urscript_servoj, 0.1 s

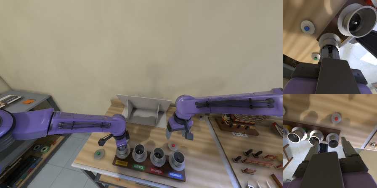R joints 165 41 18 129 -33 -70 63, 391 -242 245, 0 0 -100, 0 -100 0, 74. L joints 118 18 53 107 -51 -69 13, 434 42 138, 0 0 -100, -98 -18 0, 14. Torso joints 761. Base. Camera 136 -16 714, 80 -14 -58, -18 -98 0
servoj([2.8722, 0.7121, 0.3139, 2.2489, -0.5748, -1.2250, 1.0941]) # right
rq_move(55) # right
servoj([2.0525, 0.3205, 0.9325, 1.8688, -0.8827, -1.2003, 0.2353]) # left
rq_move(216) # left
set_torso([0.761])
set_base([0.000, 0.000, 0.0000])

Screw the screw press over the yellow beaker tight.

servoj([2.0549, 0.3192, 0.9273, 1.8699, -0.8835, -1.1911, 0.2545]) # left
rq_move(237) # left
set_base([0.000, 0.000, 0.0002])
